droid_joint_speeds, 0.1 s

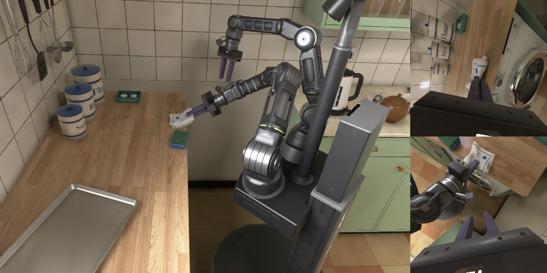R joints -25 20 -23 81 -2 81 -86, 530 -186 174, 2 18 -98, 100 -1 1, 30. L joints -80 66 -49 99 -39 49 26, 562 22 33, 61 59 -53, -38 -37 -85, 4. Torso joints 526. Camera -315 967 824, 52 -63 -58, -75 -66 5

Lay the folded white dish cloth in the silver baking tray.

[0.00, 0.00, 0.00, 0.00, 0.00, 0.00, 0.00, 0.73, -0.05, -0.40, -0.12, -0.08, -0.06, 0.25, -0.36, 1.00, 0.000]
